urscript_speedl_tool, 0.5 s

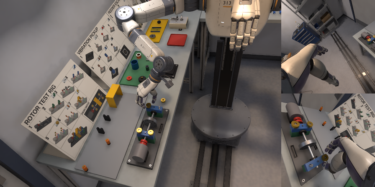R -99 843 717, 0 100 1, -94 0 -33, 35, tips 15 22 124, 24 72 125, 7 72 125, -10 40 61, -22 40 55. L 236 462 640, 0 100 0, 31 0 95, 96, tips 15 12 123, 21 -106 124, 4 -106 125, -13 -107 122, -28 -104 102. Base. Camera 948, -12 73 68, 99 16 0

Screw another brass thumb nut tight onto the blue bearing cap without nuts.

speedl(in_tool([0.000, -0.002, 0.000, 0.00, 0.00, -1.79]), a=5) # right
rq_move(167) # right
set_thumb([0.000, 0.000, 0.000]) # right
set_index([0.000, -0.002, 0.001]) # right
set_middle([0.000, 0.000, 0.000]) # right
set_ring([0.000, 0.000, 0.008]) # right
set_little([0.000, -0.001, 0.005]) # right
speedl(in_tool([0.000, 0.000, 0.000, 0.00, 0.00, 0.00]), a=5) # left
rq_move(0) # left
set_thumb([0.000, 0.000, 0.000]) # left
set_index([0.000, 0.000, 0.000]) # left
set_middle([0.000, 0.000, 0.000]) # left
set_ring([0.000, 0.000, 0.000]) # left
set_little([0.000, 0.000, 0.000]) # left
set_base([0.000, 0.000, 0.000])
